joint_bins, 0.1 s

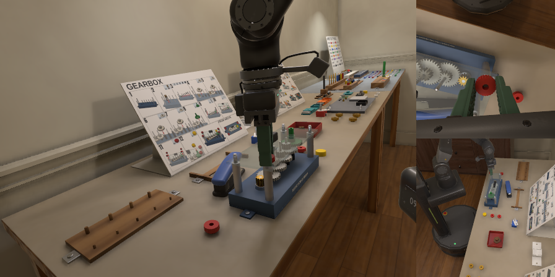R joints 6 29 112 0 39 5, 402 -103 118, 0 0 -100, 20 98 0, 26. Torso joints 471. Base. Camera 438 336 287, 14 -95 -28, -99 -11 -12

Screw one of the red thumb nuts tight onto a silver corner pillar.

128 128 128 128 128 173 36 128 128 128 128
